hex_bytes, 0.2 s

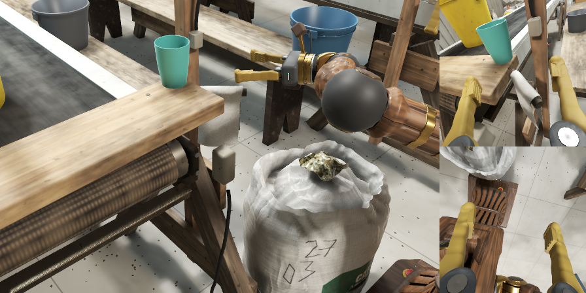R 555 386 1061, 0 100 0, 74 0 68, 100. L 69 437 918, -93 12 35, 35 0 94, 100. Camera 1344, 1 59 81, 100 -1 0

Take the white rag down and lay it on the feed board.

80080080080080080000077E8D45FD90A7C97CE000
